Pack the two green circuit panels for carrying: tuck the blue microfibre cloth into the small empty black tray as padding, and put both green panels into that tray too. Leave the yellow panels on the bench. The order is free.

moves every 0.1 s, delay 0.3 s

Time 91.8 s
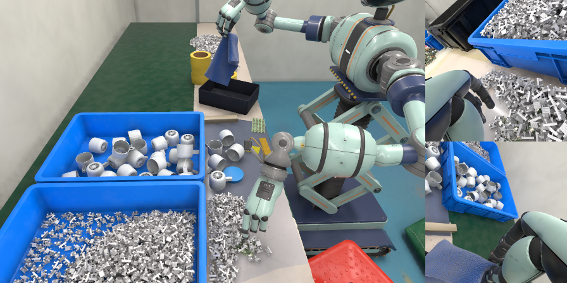C538 R511586537475595521435500424000t515538625i522552626m503549627r488547622e567592602 L525647352500600500544500590043t515493618i515414620m506456574r490460566e621596364

hold
hold
hold
hold
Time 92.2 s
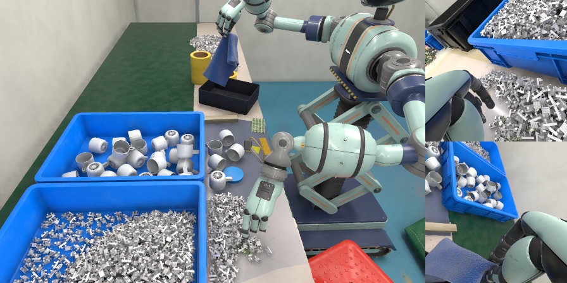C538 R511586537475595521435500424000t515538625i522552626m503549627r488547622e567592602 L525647352500600500544500590043t515493618i515414620m506456574r490460566e621596364

hold
hold
hold
hold
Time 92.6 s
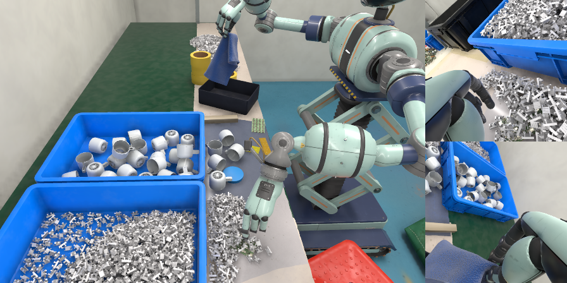C538 R511586537475595521435500424000t515538625i522552626m503549627r488547622e567592602 L525647352500600500544500590043t515493618i515414620m506456574r490460566e621596364

hold
hold
hold
hold
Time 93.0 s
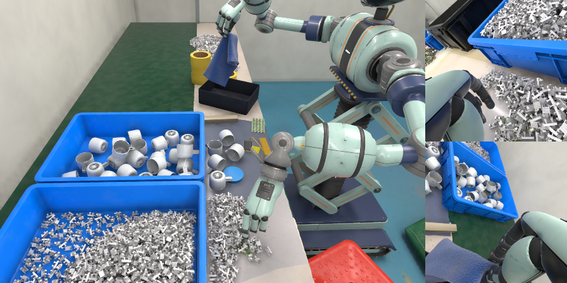C538 R511586537475595521435500424000t515538625i522552626m503549627r488547622e567592602 L525647352500600500544500590043t515493618i515414620m506456574r490460566e621596364

hold
hold
hold
hold
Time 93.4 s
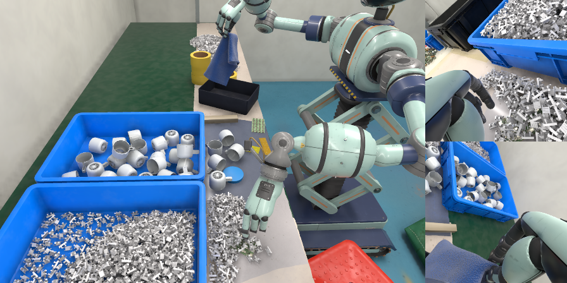C538 R511586537475595521435500424000t515538625i522552626m503549627r488547622e567592602 L525647352500600500544500590043t515493618i515414620m506456574r490460566e621596364

hold
hold
hold
hold
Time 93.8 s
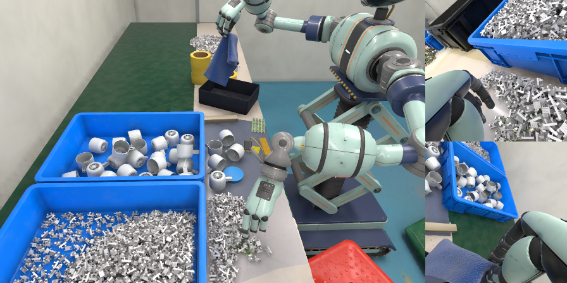C538 R511586537475595521435500424000t515538625i522552626m503549627r488547622e567592602 L525647352500600500544500590043t515493618i515414620m506456574r490460566e621596364

hold
hold
hold
hold
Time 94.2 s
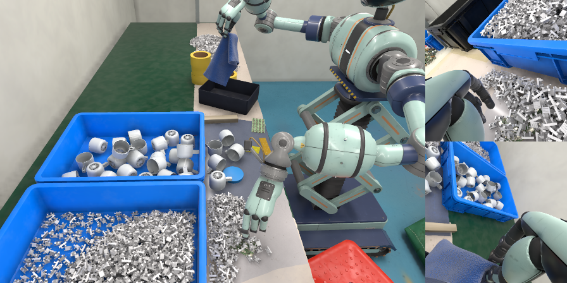C538 R511586537475595521435500424000t515538625i522552626m503549627r488547622e567592602 L525647352500600500544500590043t515493618i515414620m506456574r490460566e621596364

hold
R516508497
R527518495499500500500
R523531497498499498500
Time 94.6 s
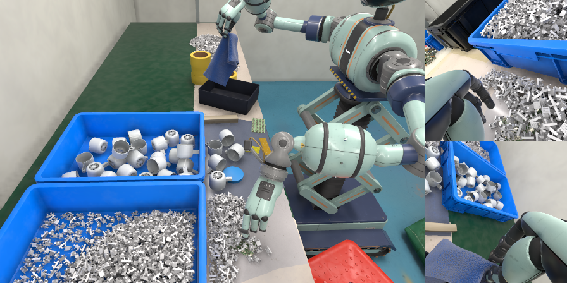C538 R511586537475595521435500424000t515538625i522552626m503549627r488547622e567592602 L525647352500600500544500590043t515493618i515414620m506456574r490460566e621596364

R510539500497498497500
R498545503498499497500
R491544505499500498500
R492543505499499498500
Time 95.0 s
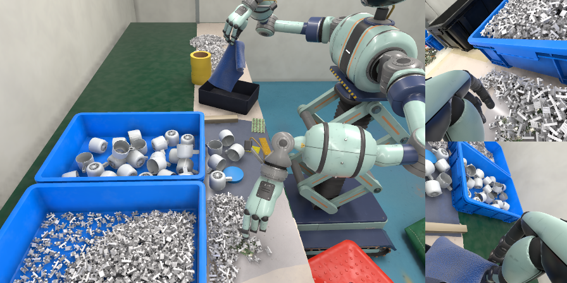C538 R519596535476595519436499424000t515538625i522552626m503549627r488547622e569597605 L525647352500600500544500590043t515493618i515414620m506456574r490460566e621596364

R496542505499499498500
R504541502498499497500
R512540498497498497500
R518536494497498497500
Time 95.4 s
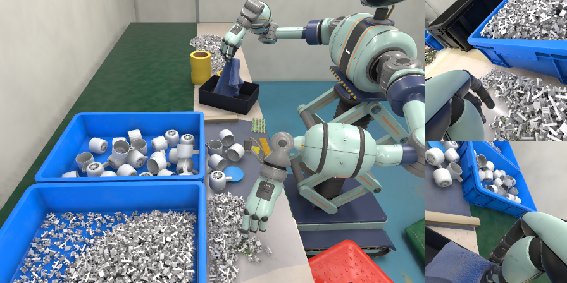C538 R516615537479596517437500423000t515538625i522552626m503549627r488547622e573608609 L525647352500600500544500590043t515493618i515414620m506456574r490460566e621596364

R521533492498499498500
R522531492
R522530492
R518528493
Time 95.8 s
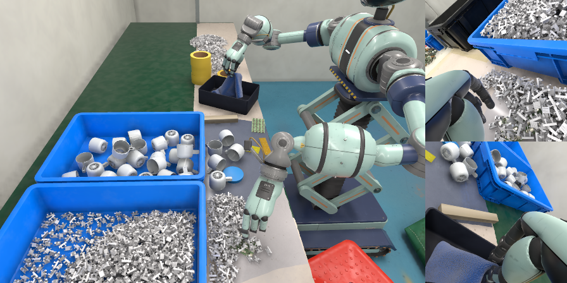C538 R519630536483598514438500421000t515538625i522552626m503549627r488547622e579618613 L525647352500600500544500590043t515493618i515414620m506456574r490460566e621596364

R515528495
R512528496
R509525497
R506516498
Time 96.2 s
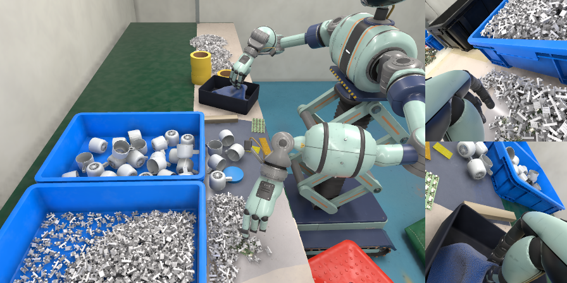C538 R528644533483598513438500421000t515538625i522552626m503549627r488547622e584625615 L525647352500600500544500590043t515493618i515414620m506456574r490460566e621596364

R503506499
hold
hold
hold
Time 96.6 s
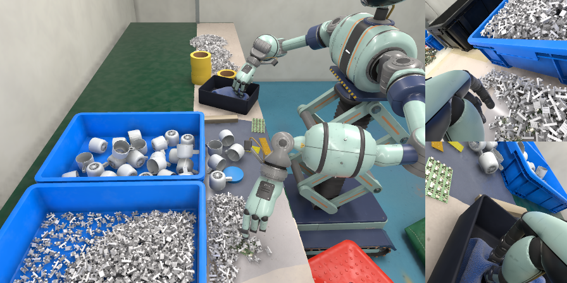C538 R531653532483598513438500421000t515538625i522552626m503549627r488547622e588630615 L525647352500600500544500590043t515493618i515414620m506456574r490460566e621596364

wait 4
Rt506545474i497473486m503485491r500501500
Rt504529486i498486493m501496495r499509501
Rt501499498i500511500m500517501r499519501
Rt500479500i500522499m500524499r499527500
Rt500475500i500521499m501521499r501520500
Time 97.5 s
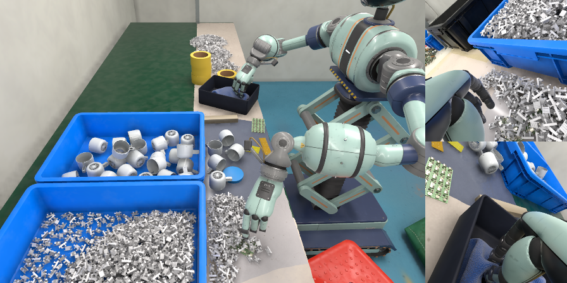C538 R531653532483598513438500421000t515538625i522552626m503549627r488547622e588630615 L525647352500600500544500590043t515493618i515414620m506456574r490460566e621596364

Rt500477500i500519498m502516498r501510499
Rt500491500i500507500m501507500r501506499
Rt500499500r500503499
hold
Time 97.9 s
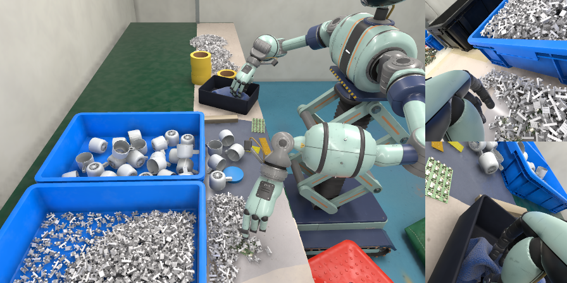C538 R531653532483598513438500421031t515524625i521570626m503570626r487572622e588630615 L525647352500600500544500590043t515493618i515414620m506456574r490460566e621596364

Ri500499500r500501500
R501494500i500499500
R501477500
R501459500
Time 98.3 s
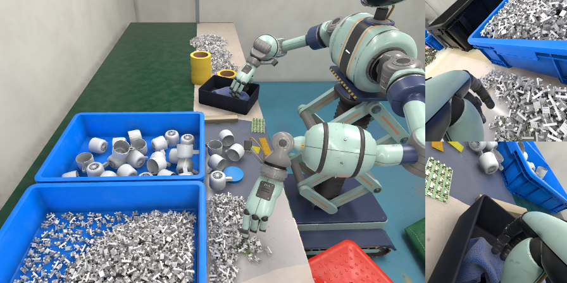C538 R531653532483598513438500421046t515516624i521578626m504577626r488577621e588630615 L525647352500600500544500590043t515493618i515414620m506456574r490460566e621596364

R501450500
R501448501
R501449505
R501451513
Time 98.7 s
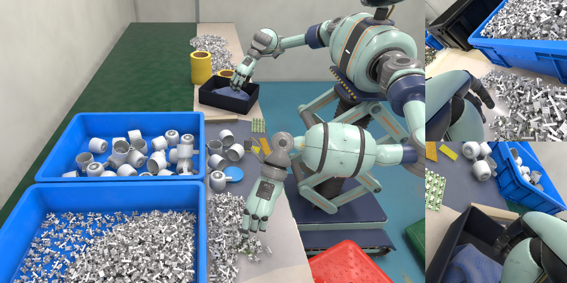C538 R531644532483598513438500421045t515516624i521577625m504577626r488577622e585626615 L525647352500600500544500590043t515493618i515414620m506456574r490460566e621596364

R500457525499501498500
R500463536498502497500
R500474546497502496500
R500483551496502495500
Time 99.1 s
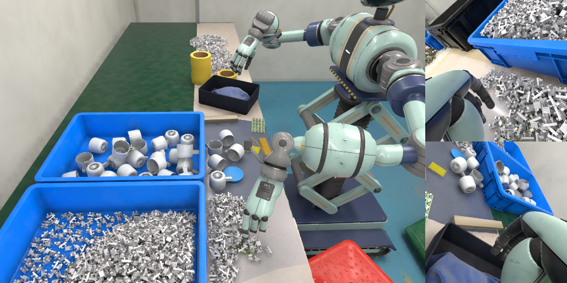C538 R531621535484598513438500421045t515516624i521577625m504577626r488577622e579616614 L525647352500600500544500590043t515493618i515414620m506456574r490460566e621596364

R499488555495503495500
R499490555496503495500
R500491554496503495500
R500491554497503495500
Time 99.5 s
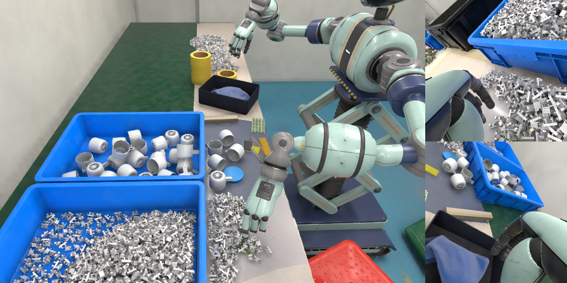C538 R530611554490599508436500423045t515516624i521577625m504577626r488577622e587610624 L525647352500600500544500590043t515493618i515414620m506456574r490460566e621596364

R500491555497503496500
R500491550497502496500
R501495531
R501498511
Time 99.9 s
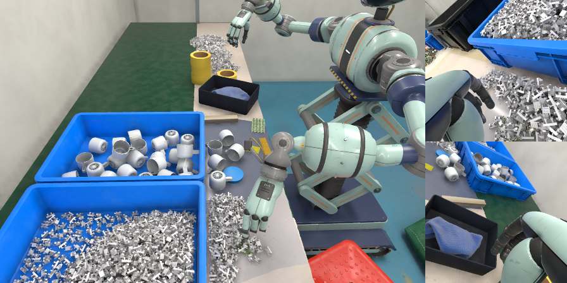C538 R530608574496600503433500426045t515516624i521577625m504577626r488577622e599606634 L525647352500600500544500590043t515493618i515414620m506456574r490460566e621596364

R501500500500500500500
R501499499
L500502499500499501500
L496511493500496501500
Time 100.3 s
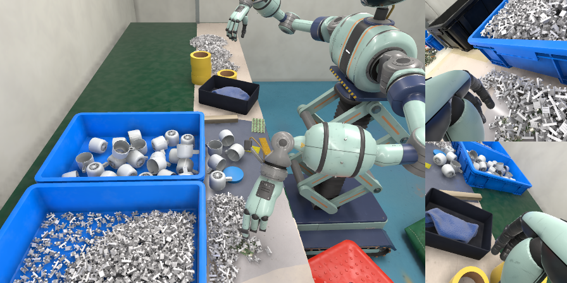C538 R530606588500600500432500427045t515516624i521577625m504577626r488577622e605604637 L525647353500600500544500590043t515493618i515414620m506456574r490460566e621596364

L493521487500492500500
L493525487500492500500
L496524491500494500500
L499519496
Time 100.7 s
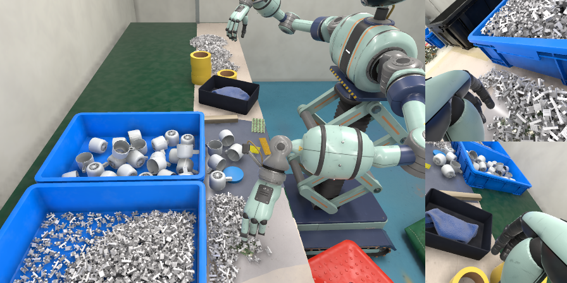C538 R530606588500600500432500427045t515516624i521577625m504577626r488577622e605604637 L524649351499600500542500591043t515493618i515414620m506456574r490460566e620597364

L501515499
L502514500
L501513500
hold
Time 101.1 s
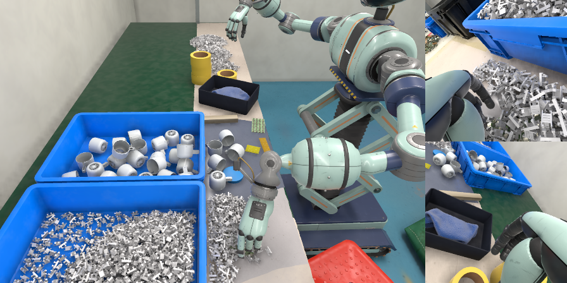C538 R530606588500600500432500427045t515516624i521577625m504577626r488577622e605604637 L521660347500600501534499594043t515493618i515414620m506456574r490460566e616600366

L502505501
hold
Lt501500500
L501505501500502499500
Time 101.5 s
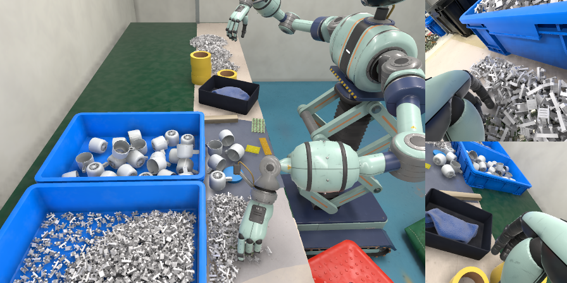C538 R530606588500600500432500427045t515516624i521577625m504577626r488577622e605604637 L521663347499600500534501594043t515493618i515414619m506456574r490460566e615601366

L501503502500509499500
L500501503501514500500
L500500502501511500500
hold
hold
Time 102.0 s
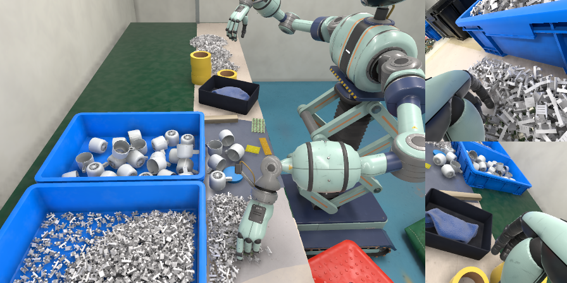C538 R530606588500600500432500427045t515516624i521577625m504577626r488577622e605604637 L521663347500600499541501591043t516492618i515413619m506456574r490460566e616601366

Li500501500
Lt499500500
L502502500t499497495i500504495
L502506501t499495493i500506493
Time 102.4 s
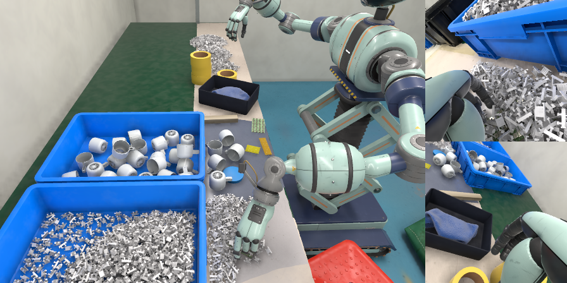C538 R530606588500600500432500427045t515516624i521577625m504577626r488577622e605604637 L521663348500600500547500588043t516493618i515413619m506456574r490460566e618601365

L502508501t500495493i500505493
L501509501t501495493i501505493
L501508500t501495495i501505495
Li501505497
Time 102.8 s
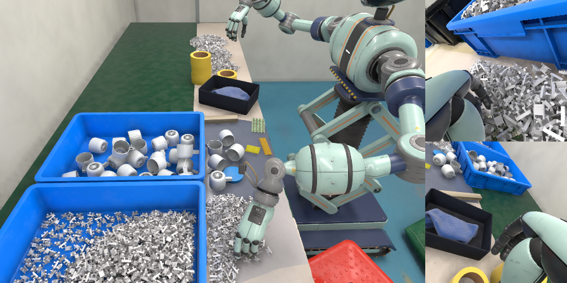C538 R530606588500600500432500427045t515516624i521577625m504577626r488577622e605604637 L521664348500600500547500588037t515489613i515418614m506456574r490460566e618601365

Lt501497499i501505499
Li500502500
L501500500499500498500t501495499i501504499m500500498r500500498
L501494501497500495500m500500497r500500497
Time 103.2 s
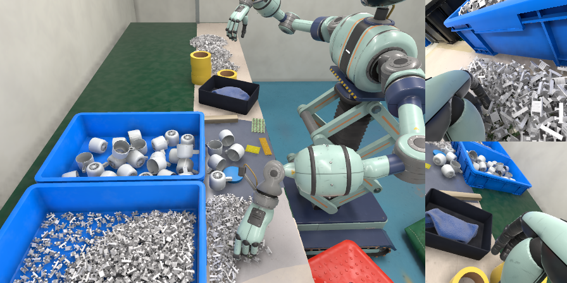C538 R530606588500600500432500427045t515516624i521577625m504577626r488577622e605604637 L521666348499600500547500588030t516484607i516422607m506456574r490460566e617602366

L501489500496500492500m500500497e478498509
Re492500496 L502485500495500489500t500495499i500506499m500500497r500500497
L503485499493500487500
L505487499492500486500t500494498i501507498m500500497r500500497
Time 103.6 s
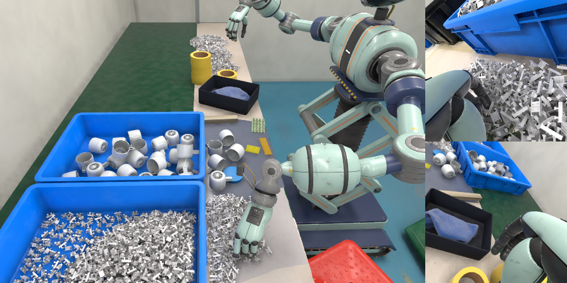C538 R530606588500600500432500427045t515516624i521577625m504577626r488577622e605604637 L521665348504600497547500588029t516483607i516422607m506456572r490460564e616602366

L506489497492500486500
L507488497492500485500t500493498i501508498m500500497r500500497
L507488497492500485500
L507488497491500485500m500500497r500499497
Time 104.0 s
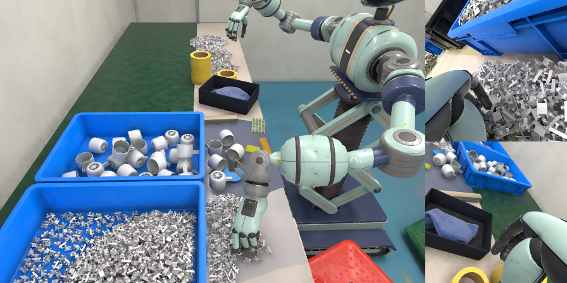C538 R530606588500600500432500427045t515516624i521577625m504577626r488577622e605603638 L523659347523597488546500589029t517483607i516422608m506456569r490460561e610600369

L508489497491501485500
L507488498492501485500m500500497
L507488497492500486500m500499498r500499499
L506487498493500487500
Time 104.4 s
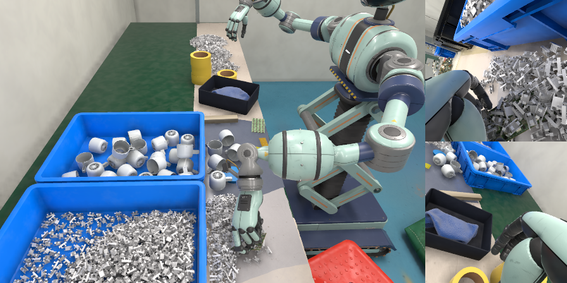C538 R530606588500600500432500427045t515516624i521577625m504577626r488577622e605603638 L526654345543588477546500589028t517482607i516422608m506456566r490459558e603599372

L506488498493500487500
L505488498493500488500m500499499r499499499
L504490499495500491500
hold
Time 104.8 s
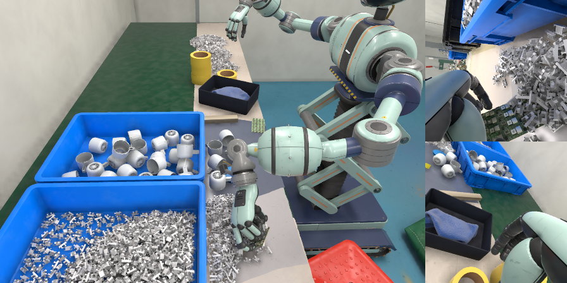C538 R530606588500600500432500427045t515516624i521577625m504577626r488577622e605603638 L529649344559574469547500588029t517482607i516422608m506455563r490458556e597598376

L503498500499500499500
hold
hold
hold
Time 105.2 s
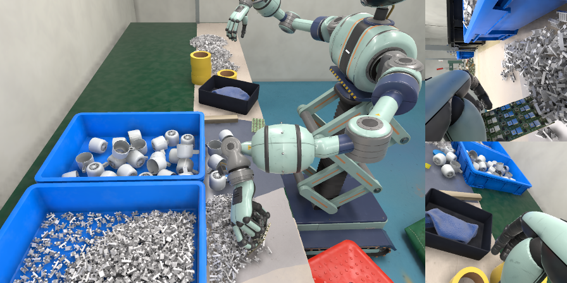C538 R529606588500600500432500427045t515516624i521577625m504577626r488577622e605603638 L530646343567566465546500589029t517482607i516422608m506454562r489457556e593598378

hold
hold
hold
hold
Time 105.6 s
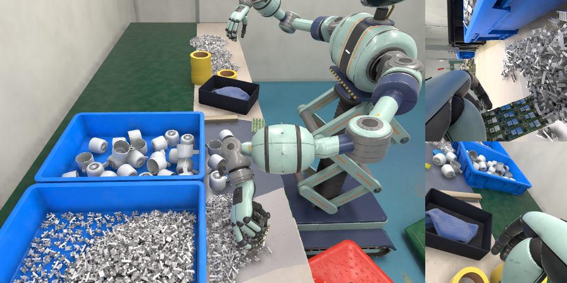C538 R529606588500600500432500427045t515516624i521577625m504577626r488577622e605603638 L530646343567566465547500589029t517482607i516422608m506454562r489457556e594598378

hold
hold
hold
hold
hold
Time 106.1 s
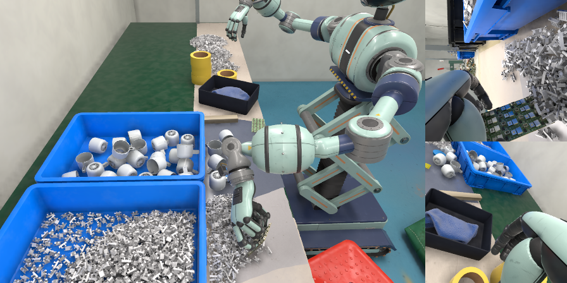C538 R530606588500600500432500427045t515516624i521577625m504577626r488577622e605603638 L530646343567566465547500589029t517482607i516422608m506454562r489457556e594598378

hold
hold
hold
hold
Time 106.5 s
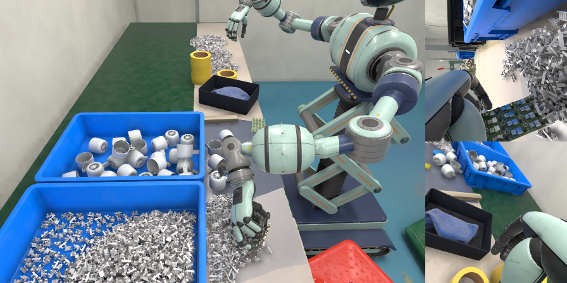C538 R530606588500600500432500427045t515516624i521577625m504577626r488577622e605603638 L530646343567566465547500589029t517482607i516422608m506454562r489457556e594598378

hold
hold
hold
hold
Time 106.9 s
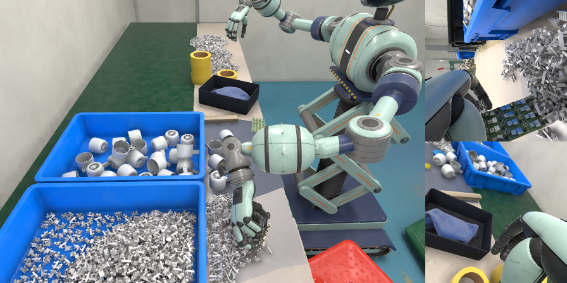C538 R530606588500600500432500427045t515516624i521577625m504577626r488577622e605603638 L530646343567566465547500589029t517482607i516422608m506454562r489457556e594598378

hold
hold
hold
hold
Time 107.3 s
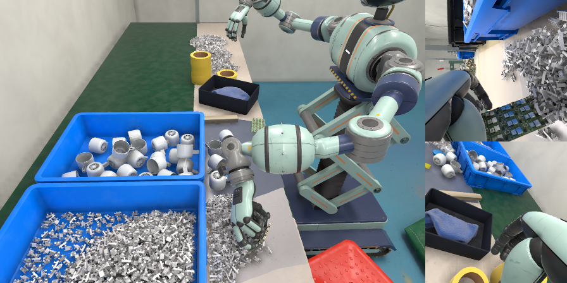C538 R530606588500600500432500427045t515516624i521577625m504577626r488577622e605603638 L530646343567566465547500589029t517482607i516422608m506454562r489457556e594598378

hold
hold
hold
hold
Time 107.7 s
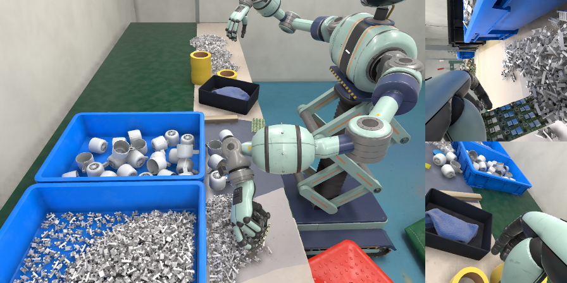C538 R530606588500600500432500427045t515516624i521577625m504577626r488577622e605603638 L530646343567566465547500589029t517482607i516422608m506454562r489457556e594598378

hold
hold
hold
hold
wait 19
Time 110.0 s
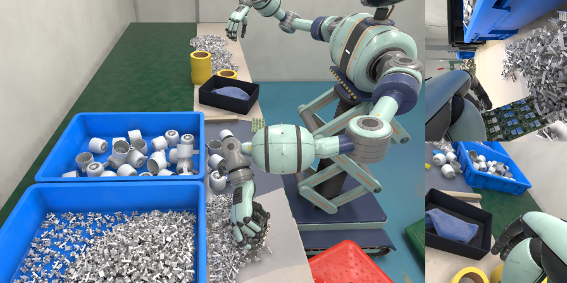C538 R530606588500600500432500427045t515516624i521577625m504577626r488577622e605603638 L530646343567566465547500589029t517482607i516422608m506454562r489457556e594598378

hold
hold
hold
hold
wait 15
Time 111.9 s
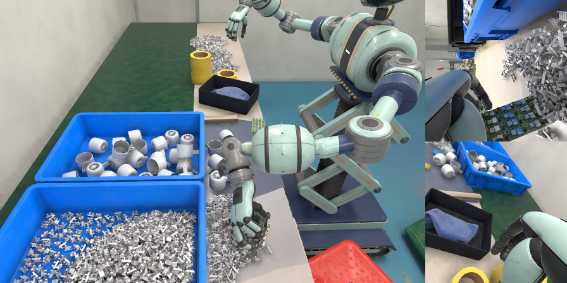C538 R530606588500600500432500427045t515516624i521577625m504577626r488577622e605603638 L530646343567566465547500589029t517482607i516422608m506454562r489457556e594598378

hold
hold
hold
hold
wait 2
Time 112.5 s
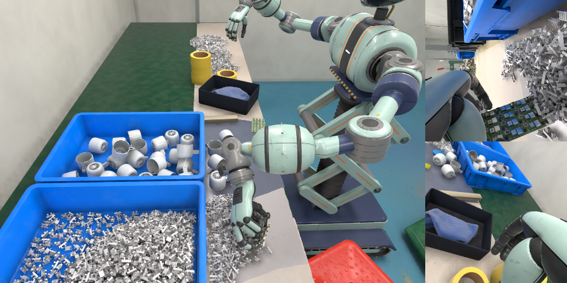C538 R530606588500600500432500427045t515516624i521577625m504577626r488577622e605603638 L530646343567566465547500589029t517482607i516422608m506454562r489457556e594598378

hold
hold
hold
hold
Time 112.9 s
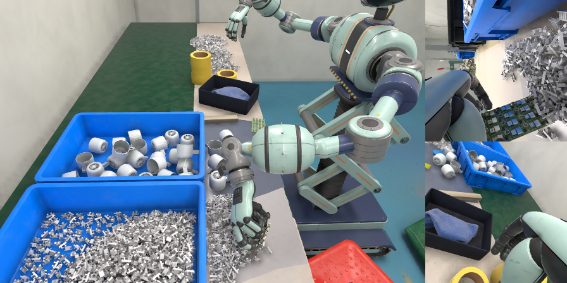C538 R530606588500600500432500427045t515516624i521577625m504577626r488577622e605603638 L530646343567566465547500589029t517482607i516422608m506454562r489457556e594598378

hold
hold
hold
hold
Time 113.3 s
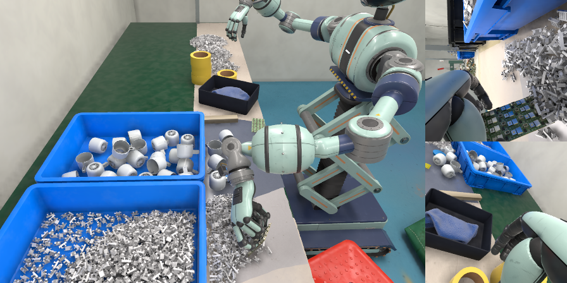C538 R530606588500600500432500427045t515516624i521577625m504577626r488577622e605603638 L530646343567566465547500589029t517482607i516422608m506454562r489457556e594598378

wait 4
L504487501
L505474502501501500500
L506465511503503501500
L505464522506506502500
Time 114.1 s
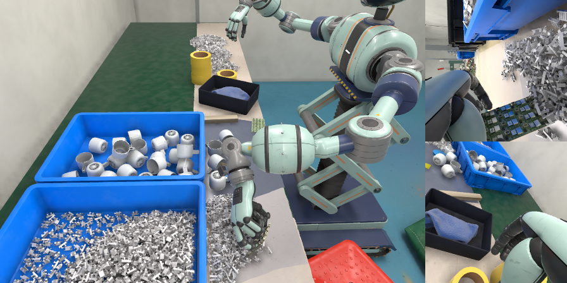C538 R530606588500600500432500427045t515516624i521577625m504577626r488577622e605603638 L530646343567566465547500589029t517482607i516422608m506454562r489457556e594598378

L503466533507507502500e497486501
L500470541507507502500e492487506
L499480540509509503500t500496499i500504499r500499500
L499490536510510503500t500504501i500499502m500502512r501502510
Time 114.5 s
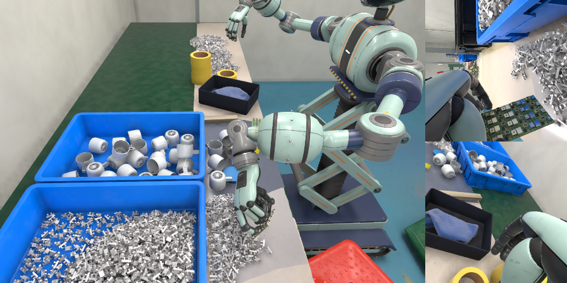C538 R530606588500600500432500427045t515516624i521577625m504577626r488577622e605603638 L531636346565567465549498587029t517482607i516422608m506454562r489457556e598593375

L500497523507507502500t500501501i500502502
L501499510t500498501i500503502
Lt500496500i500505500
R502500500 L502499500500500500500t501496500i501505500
